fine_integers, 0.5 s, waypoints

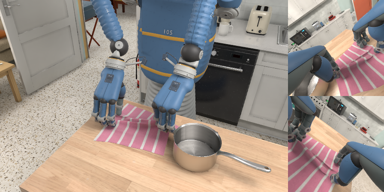R 710 -26 33, -1 0 -100, 99 10 -1, 55, tips 26 35 198, 37 116 199, 7 115 199, -22 116 194. L 693 205 65, -1 -1 -100, -99 13 1, 0, tips 26 -62 198, 36 -84 201, 8 -81 198, -22 -81 194. Camera 1427 462 737, -74 -36 -57, -43 90 1
70983,-2604,3327,-20995,-23243,92,5482,2623,3475,19759,3722,11559,19938,711,11534,19918,-2201,11602,19402,69289,20533,6467,20600,-23558,-53,0,2563,-6223,19841,3648,-8417,20070,759,-8076,19849,-2176,-8099,19388

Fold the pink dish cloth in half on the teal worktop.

70889,-2610,2072,-21041,-23286,133,5473,2641,3551,19776,3718,11496,19945,715,11501,19923,-2206,11638,19403,69295,20533,6459,20594,-23555,-67,0,3007,-9655,18463,3546,-6219,19173,802,-7414,19516,-2177,-8170,19387
